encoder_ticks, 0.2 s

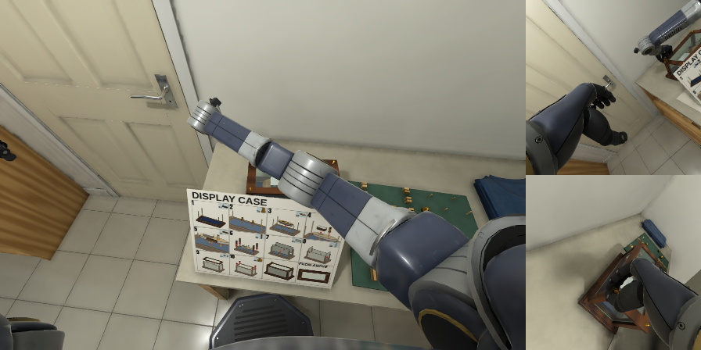R joints -21 62 -44 27 8 -105 125, 577 -43 968, 2 0 -100, 4 -100 0, 3, tips 19 38 122, 23 52 123, 6 60 124, -10 42 60, -22 41 54. L joints 95 67 -45 102 99 -94 -27, 377 412 1259, 18 -11 -98, -85 49 -21, 66, tips 15 -6 125, 21 -87 125, 4 -87 125, -12 -88 122, -27 -89 109. Torso joints 728. Base. Head -9 56. Camera 103 -8 1577, 54 -8 -83, -15 -99 0
1814,2756,1550,2360,2136,858,3472,3,19,38,122,23,52,123,6,60,124,-10,42,60,-22,41,54,3123,2812,1536,3205,3176,977,1736,66,15,-6,125,21,-87,125,4,-87,125,-12,-88,122,-27,-89,109,728,0,0,2048,1951,2691

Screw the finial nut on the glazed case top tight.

1809,2751,1552,2352,2142,858,3478,0,17,52,117,22,49,122,6,49,121,-10,42,58,-22,41,53,3123,2813,1536,3204,3177,976,1735,66,15,-6,125,21,-87,125,4,-88,125,-12,-88,122,-27,-90,109,728,0,0,2048,1951,2691
